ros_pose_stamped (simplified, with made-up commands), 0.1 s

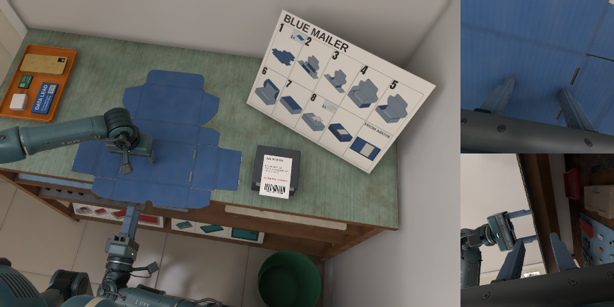R 352 -103 2, 100 5 0, 0 0 -100, 40. L 507 -74 15, 0 0 -100, -8 100 0, 70. Base. Camera 156 -402 984, 40 7 -92, 19 -98 1
right_pose: {position: {x: 0.3525, y: -0.1032, z: 0.0018}, orientation: {x: -0.513, y: 0.485, z: -0.488, w: 0.513}}
right_gripper: {position: 0.0402}
left_pose: {position: {x: 0.5074, y: -0.0743, z: 0.0151}, orientation: {x: -0.039, y: 0.999, z: -0.001, w: 0.000}}
left_gripper: {position: 0.0701}
base: {forward: 0.0000, left: 0.0000, turn_left: 0.000}

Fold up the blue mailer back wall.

right_pose: {position: {x: 0.3525, y: -0.1032, z: 0.0017}, orientation: {x: -0.513, y: 0.485, z: -0.489, w: 0.513}}
left_pose: {position: {x: 0.5075, y: -0.0743, z: 0.0121}, orientation: {x: -0.039, y: 0.999, z: -0.001, w: 0.000}}
base: {forward: -0.0002, left: 0.0001, turn_left: 0.000}
